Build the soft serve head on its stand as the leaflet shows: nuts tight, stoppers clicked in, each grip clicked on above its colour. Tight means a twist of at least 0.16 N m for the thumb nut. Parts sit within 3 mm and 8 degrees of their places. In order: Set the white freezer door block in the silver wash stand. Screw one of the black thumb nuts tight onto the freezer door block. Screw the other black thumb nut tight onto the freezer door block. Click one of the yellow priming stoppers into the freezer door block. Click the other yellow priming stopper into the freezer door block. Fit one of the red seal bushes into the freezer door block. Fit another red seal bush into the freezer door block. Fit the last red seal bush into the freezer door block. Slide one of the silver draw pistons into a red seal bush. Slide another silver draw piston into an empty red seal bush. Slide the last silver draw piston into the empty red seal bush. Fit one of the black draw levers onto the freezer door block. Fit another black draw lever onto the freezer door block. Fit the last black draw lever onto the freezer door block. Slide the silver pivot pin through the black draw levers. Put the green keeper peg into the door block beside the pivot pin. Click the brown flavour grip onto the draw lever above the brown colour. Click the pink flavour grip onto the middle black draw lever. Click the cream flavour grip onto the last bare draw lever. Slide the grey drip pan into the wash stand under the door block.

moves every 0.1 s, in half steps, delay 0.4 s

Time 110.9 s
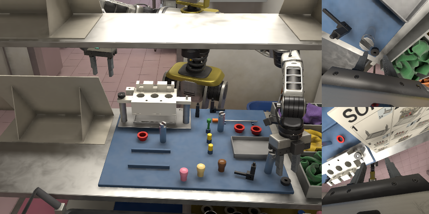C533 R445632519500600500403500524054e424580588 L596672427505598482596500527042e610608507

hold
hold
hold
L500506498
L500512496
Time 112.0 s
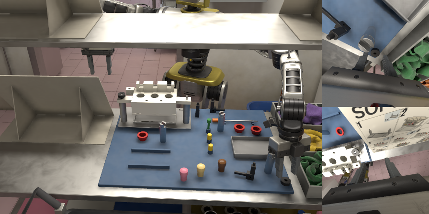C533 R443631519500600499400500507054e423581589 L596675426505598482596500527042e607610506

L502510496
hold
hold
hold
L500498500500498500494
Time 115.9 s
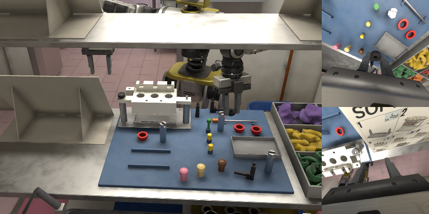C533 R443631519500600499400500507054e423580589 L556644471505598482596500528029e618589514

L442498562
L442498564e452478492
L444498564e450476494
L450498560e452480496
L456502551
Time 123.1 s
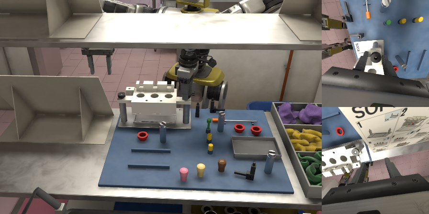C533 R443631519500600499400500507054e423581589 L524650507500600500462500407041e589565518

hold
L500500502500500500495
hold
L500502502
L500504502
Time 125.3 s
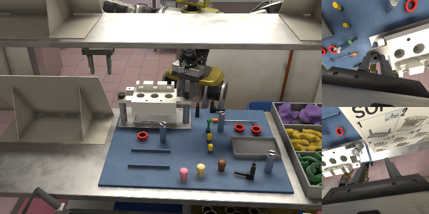C533 R443631519500600500400500507054e423581589 L524650507500600500428500569027e594577510

L500506502500598500500
L500506500500598500500
L500504500500598500500
L500504500500598500500
L500504500500598500500e502512496
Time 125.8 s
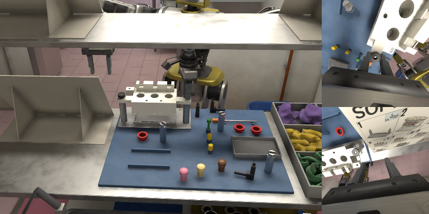C533 R443631519500600499400500507054e423580589 L524650507500600500499500600027e595581509

L500504500500598500500e500510496
L500504502500598500500e502512496
L500504502500598500500e502516496
L500506502500598500500e500516496
L500506502500596500500e502514496
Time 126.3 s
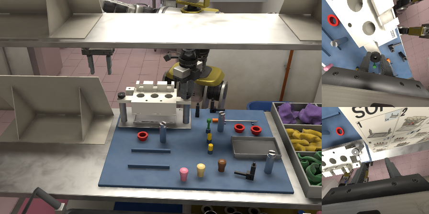C533 R443631519500600500400500507054e423581589 L524650507500600500577500564027e596585507

L500506502500598500500e500514496
L500506502500598500500e502514496
L502504502500598500500e502514496
L502504502500598500500e500514496
L500504502500598498500e500512496
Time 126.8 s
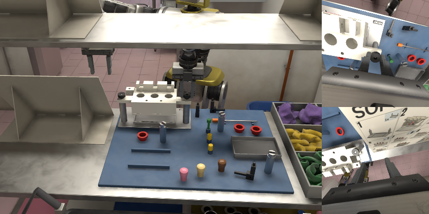C533 R443631519500600499400500507054e423581589 L524650507500600500596500473027e596589506

L500504502500586500500e498510498
L500504502500568500500
L500504502500544500500
L500504502500522500500
hold
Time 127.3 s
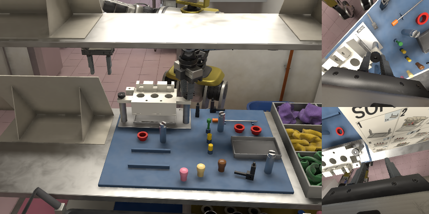C533 R443631519500600500400500507054e423581589 L524650507499600500543500410027e596592505

hold
L500504502500500500515
L500504502500500500513
hold
hold
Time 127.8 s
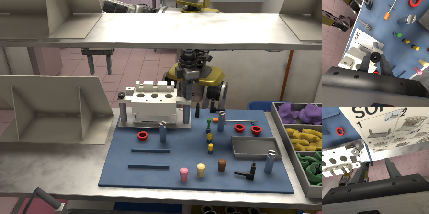C533 R443631519500600500400500507054e423581589 L524650507499600500524500403027e596593505

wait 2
L502498498500496500500
L502498498500480500500
L500500500500458500500
L500500500500434500500
L500500500500414498500e498486502
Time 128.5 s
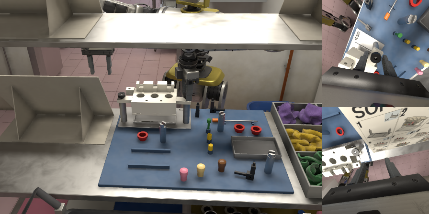C533 R443631519500600499400500507054e423581589 L524651507500600500525500403040e596593505

L500500500500404500500e496484504
L498500500500402500500e498486504
L500500500500402500500e500490504
L500498500500402500500e500488504
L500500500500402500500e500488502
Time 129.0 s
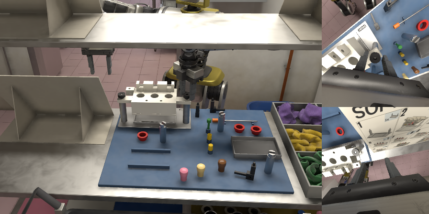C533 R443631519500600499400500507054e423580589 L524651507500600500577500437040e596590506

L500500500500402500500e500488502
L500500500500402500500e500488504
L500500500500402500500e500488504
L500500500500402500500e500486504
L500500500500404500500e500484506
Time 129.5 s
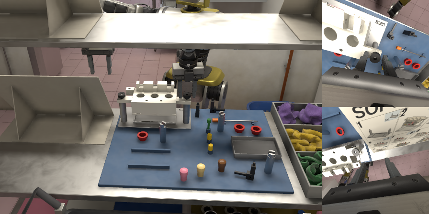C533 R443630519500600499400500507054e423581589 L524651507500600500599500512040e596588506

L500500502500404500500e498486506
L498500500500402500500e498486506
L500500500500402500500e498484506
L500500500500402500500e498484506
L500500500500402500500e498484506
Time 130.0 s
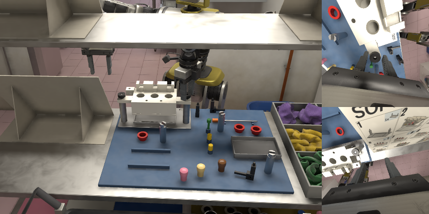C533 R443631519500600500400500507054e423581589 L524651507500600500552500585040e595584508

L500500498500402500500e496484506
L500498500500402500500e496482506
L500498502500402500500e496480508
L500500500500404500500
L500500500500404500500
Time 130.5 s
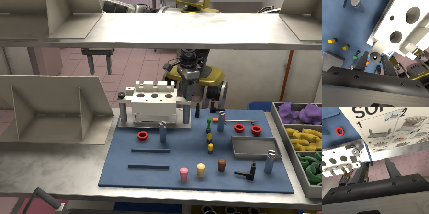C533 R443631519500600499400500507054e423581589 L524651507500600500465500594040e595580509

L500500500500402500500
L500502500500402500500
L498500500500402500500e490474514
L498500500500402500500
L500498500500402500500
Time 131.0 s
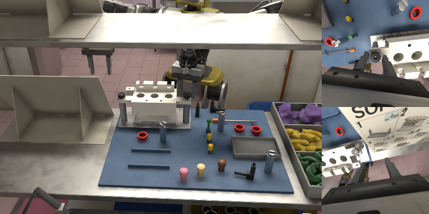C533 R443631519500600500400500507054e423581589 L524651507500600500403500523040e593575511

L502500500500402498500
L500500500500402498500
L500500498500406500500
L500500500500422502500
L502500500500444500500
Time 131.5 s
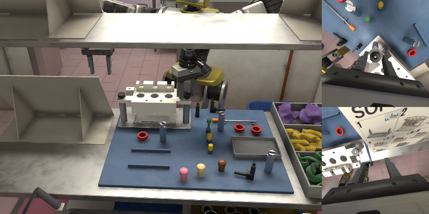C533 R443631519500600500400500507054e423581589 L524651507500600500416500445040e591570514

L500500500500470500500e492488508
Le496492506
hold
hold
L500500500500500500495
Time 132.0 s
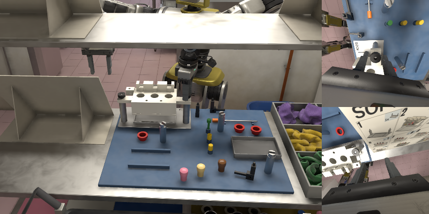C533 R443631519500600499400500507054e423580589 L524651507500600500472500404040e588564518

hold
L500500500500500500495
hold
L500500500500500500495
hold
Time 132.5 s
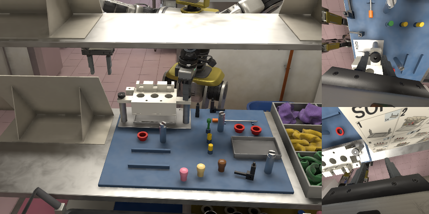C533 R443631519500600500400500507054e423581589 L524651507500600500472500404035e588564518

L502500500500500500495
L502502500
L502504500500504500500
L502504500500520500500
L500504502500542498500
L500504502500568498500
L500504502500588500500
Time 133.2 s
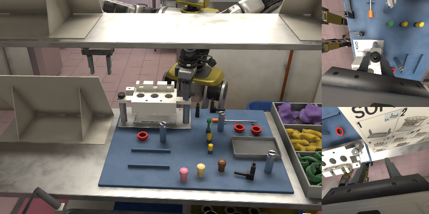C533 R443631519500600499400500507054e423581589 L524651507500600500472500404029e588564518

L500504502502598500500
L500504502502600500500
L500504502500600500500
L500504502500600500500e508520488
L500504502500600500500e506520490
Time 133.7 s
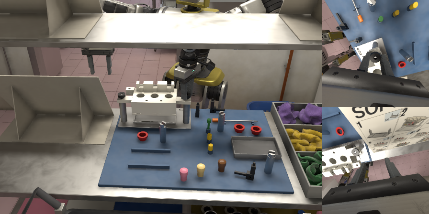C533 R443631519500600499400500507054e423581589 L524651507500600500426500432029e591569515

L500504502500600500500e506522488
L500504502502600500500e506522488
L500502502502600500500e506520490
L500502502500600500500e506522490
L500502500500600500500e504520492
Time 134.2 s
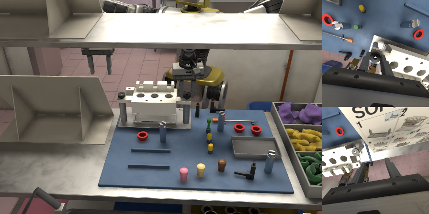C533 R443631519500600499400500507054e423581589 L524651507500600500400500507029e592574512

L500502500500602500500e504518492
L500502502500600500500e504518492
L500502502500600500500e502518492
L500502502500598500500e502518494
L500502502500598500500e502518494
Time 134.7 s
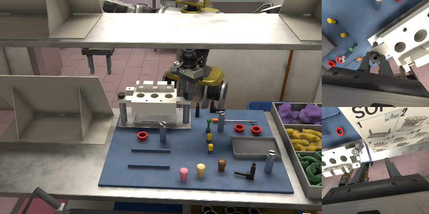C533 R443631519500600500400500507054e423581589 L524651507500600500444500583029e594579510

L500502502500598500500e502516494
L500502502500600500500e502514494
L500502502500600500500e500514496
L500502502500598500500
L500502502500598500500
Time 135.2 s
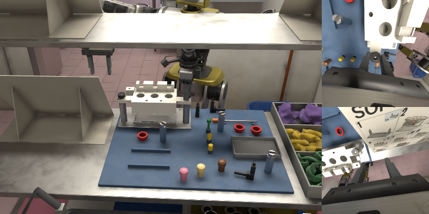C533 R443631519500600500400500507054e423581589 L524651507500600500531500595029e595583508

L500502502500600500500
L500502502500600500500
L500502502500598500500e500508498
L500502502500598500500e500506498
L500502502500598500500e500510498
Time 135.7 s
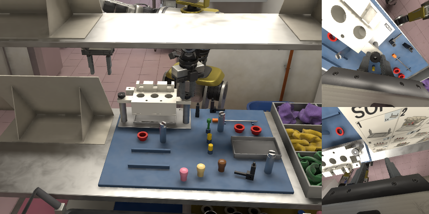C533 R443631519500600500400500507054e423581589 L524651507500600500594500534029e596587507

L500502502500598500500e500512496
L500502502500598500500e500512496
L500502502500596500500e500510498
L500502502500580498500
L500502502500558498500
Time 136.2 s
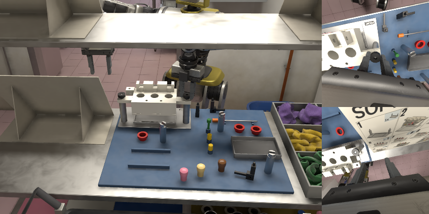C533 R443631519500600500400500507054e423581589 L524651507499600500580500440029e596591506

L500502502500530500500
L500502502500510500500
hold
hold
L500502502500500500514
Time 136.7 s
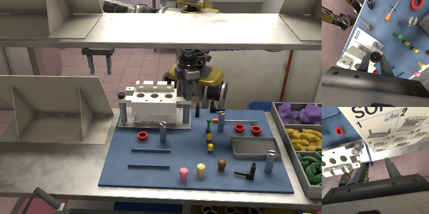C533 R443631519500600500400500507054e423581589 L524651507500600500522500402029e596593505

L500502502500500500511
hold
hold
hold
L500498500
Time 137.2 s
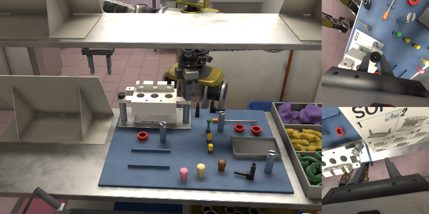C533 R443631519500600500400500507054e423581589 L524651507500600500520500402030e596593505

L500498500500488500500
L500498500500470500500
L500500498500446500500
L500500498500420500500
L500500500502406500500e500486502
L500500500502402500500e500484504
L500500500500402500500e500486504
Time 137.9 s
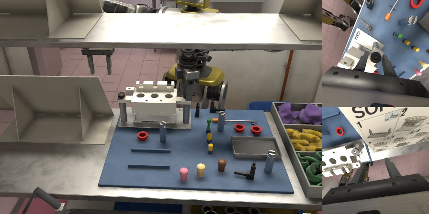C533 R443631519500600500400500507054e423581589 L524651507500600500535500406040e596593505

L500502500500402500500e500490504
L500500500500402500500e500488504
L500500500500402500500e500488502
L500500500500402500500e500486502
L502500500500402500500e500486504
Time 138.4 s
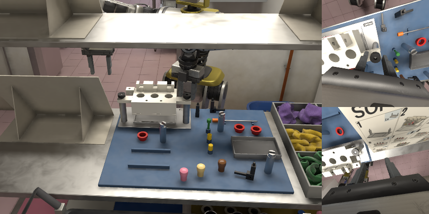C533 R443631519500600500400500507054e423581589 L524651507500600500590500457040e596590506

L500500500500402500500e500488504
L500500500500402500500e498488504
L500498500500402500500e498486506
L500500500500402500500e498486506
L500500500500400500500e498486506
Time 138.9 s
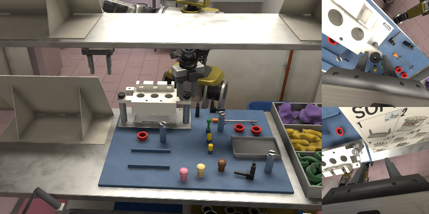C533 R443631519500600500400500507054e423580589 L524651507500600500585500552040e596586507

L500500500500400500500e496484506
L500500500500402500500e496484506
L500500500500402500500e496484506
L500500500500402500500e496482506
L500500500500402500500e496482506
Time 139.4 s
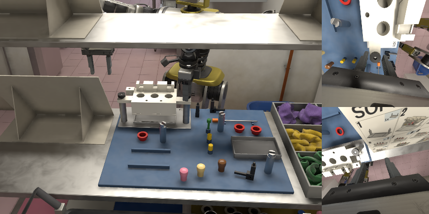C533 R443631519500600500400500507054e423581589 L524651507500600500511500599040e595582508

L500500502500402500500e496482508
L500500502500402500500e494482510
L500500500500402500500e494482510
L500498498500402500500e494480510
L500500498500402500500e492480510
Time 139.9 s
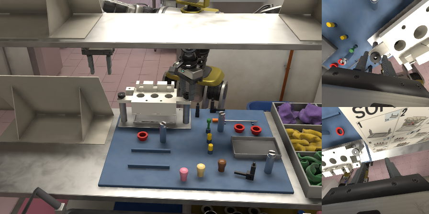C533 R443631519500600499400500507054e423580589 L524651507500600500436500577040e594579510

L500500500500402500500e492478510
L500500500500402500500e492478512
L500500500500402500500
L500500500500402500500
L500500502500402500500
